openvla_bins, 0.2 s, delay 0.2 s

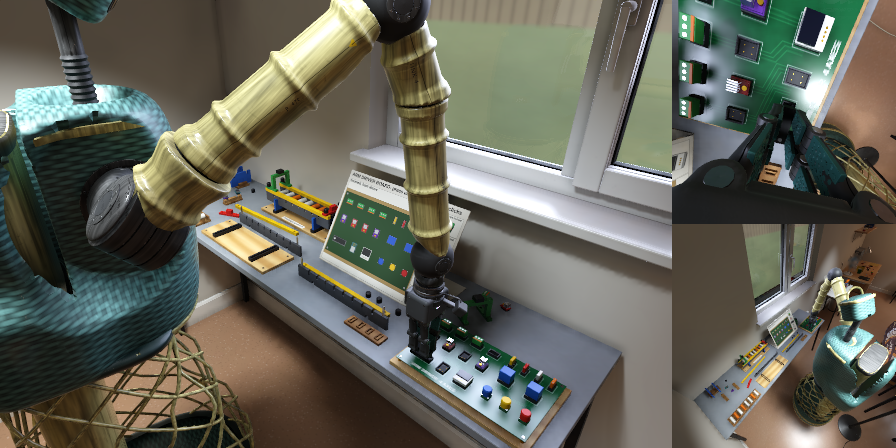R 196 270 1028, 1 88 47, -72 33 -61, 14. Base. Camera 1515, -1 -88 -47

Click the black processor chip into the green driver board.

128 128 130 128 128 128 0 128 128 128
